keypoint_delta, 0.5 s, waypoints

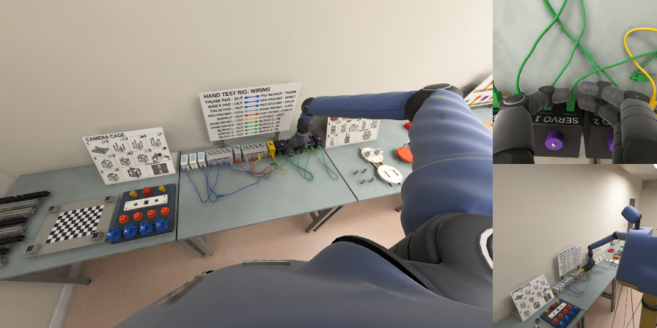R 321 840 733, 0 100 -1, -98 0 -20, 12, tips 0 -18 158, 15 16 160, -15 17 160. Base. Head -12 52. Camera 885, 0 79 61, 100 0 0

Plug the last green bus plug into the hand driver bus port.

R503474489495499499504499501t500501500i500500500m500501500 B500500500
